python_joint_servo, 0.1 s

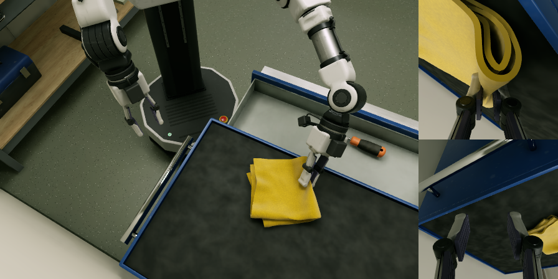R joints 145 -7 97 23 -28 -31, 647 -176 1113, 36 12 -93, -31 95 0, 42. L joints 100 2 30 44 -46 -27, 859 164 1002, 48 -49 -73, 14 86 -48, 9. Torso joints 700. Camera 1087 -117 1766, -47 9 -88, 28 96 -5
right.servo_j([2.537, -0.124, 1.689, 0.407, -0.489, -0.549])
right.gripper.move(0.042)
left.servo_j([1.741, 0.031, 0.525, 0.767, -0.801, -0.476])
left.gripper.move(0.009)
torso.move(0.700)

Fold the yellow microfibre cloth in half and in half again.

right.servo_j([2.538, -0.124, 1.690, 0.407, -0.488, -0.550])
left.servo_j([1.816, -0.009, 0.588, 0.684, -0.783, -0.409])
left.gripper.move(0.006)
